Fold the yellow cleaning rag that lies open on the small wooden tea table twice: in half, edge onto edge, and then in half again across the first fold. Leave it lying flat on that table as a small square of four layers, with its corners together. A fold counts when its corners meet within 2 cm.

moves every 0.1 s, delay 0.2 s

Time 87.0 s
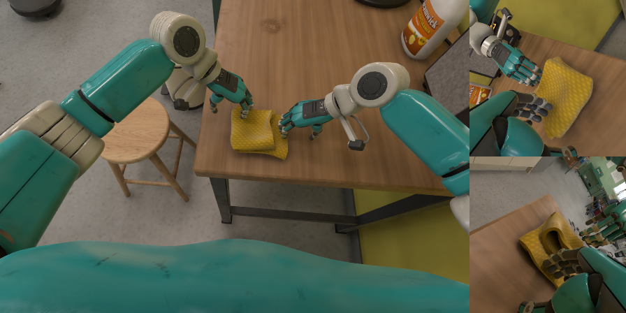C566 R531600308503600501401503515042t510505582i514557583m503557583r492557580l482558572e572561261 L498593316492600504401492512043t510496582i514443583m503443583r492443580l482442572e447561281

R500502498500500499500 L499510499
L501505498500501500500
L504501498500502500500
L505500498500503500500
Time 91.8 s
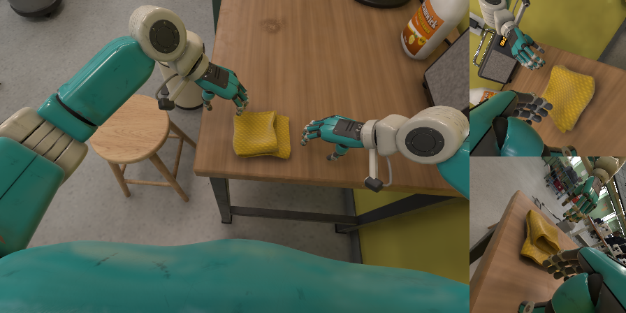C566 R538594298488599507418486556038t510507582i514555583m502554583r492555581l482555572e585555242 L496587315500600507401499513043t510496582i514443583m503443583r492443580l481442572e443561280

R493499501496519503500t500506499i500495499m500497499 L514500501501500505500
R492500501496519503500t500501500i500499500m500498500 L513500501501500505500
R492500502497519502500t501508498i500496499m500498499 L513500501501500504500
R492500501497520502500t500498500i500501500m500501500 L513501501501500504500
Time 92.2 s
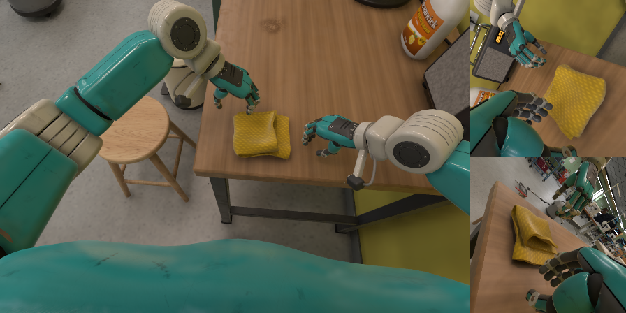C566 R535594299486599506437487576016t510518582i514544582m502544582r492545581l482546572e583559241 L502587316493600507401492512043t510496582i514443583m503443583r492443580l481442572e449560283

R493500501497520502500t500498501m500500501 L514501501500500504500
R493501502496519502500i500502501m500501501 L514501500500500504500
R493501502496519503500 L513502500501500504500
R493502502497519503500 L513503501501500505500
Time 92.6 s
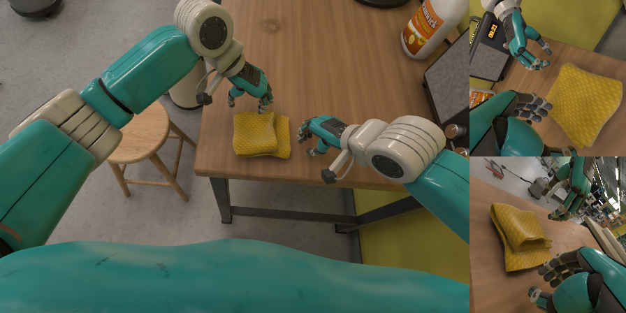C566 R532594300485599505461489592016t510518582i514544582m502545583r492544581l482546572e578565241 L507587316487599508402486512043t510496582i514443583m503443583r492443580l481442572e456559285

R493502501497519502500 L513503501501500505500
R494502501496519502500 L512504500501500504500
R494503501496519502500 L511504500500500504500
R493503502497519502500 L510504500500500504500
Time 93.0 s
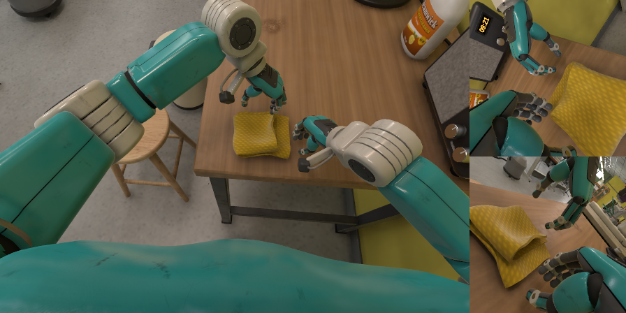C566 R530595301482598505485492599017t510518582i514544583m502545583r492544581l482546572e573570241 L512589317481598509403480512043t510496582i514443583m503443583r492443580l481442572e461557286

R493503502497519502500 L508503500501500503500
R494504501497518502500 L506504499501500502500
R496507500498512501500 L502508499
R497511499 L499512499
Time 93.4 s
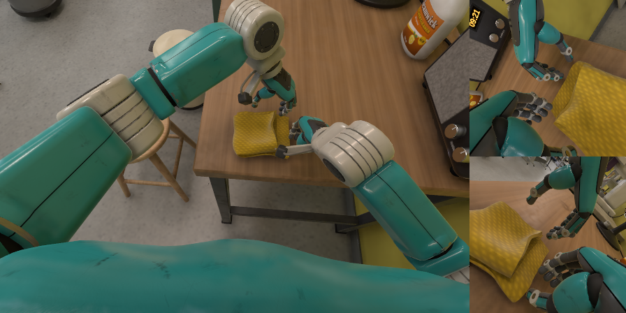C566 R527596302480598505513498599017t510518582i514544583m502545583r492544581l482546572e565576242 L517590318476597509404475512043t510496582i514443583m503443583r492443580l481442572e467556287

R498512499 L497513499
R499510499 L496511499
L496506498
R499502499
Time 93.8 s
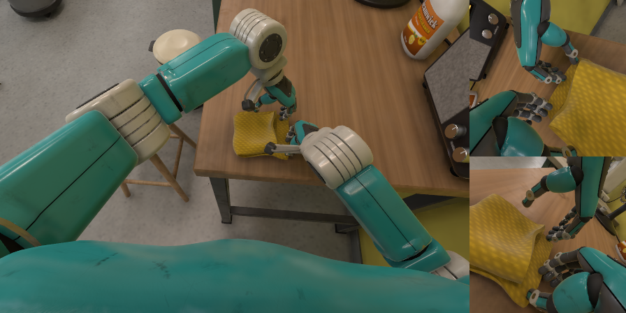C566 R526601303480598505523500597017t510518582i514544583m502545583r492544581l482546572e561578241 L517595318475596509404474512043t510496582i514443583m503443583r492443580l481442572e468557286

Rt499499500
hold
hold
Lt500488500i500512500m500512500r500512500l500511500
hold
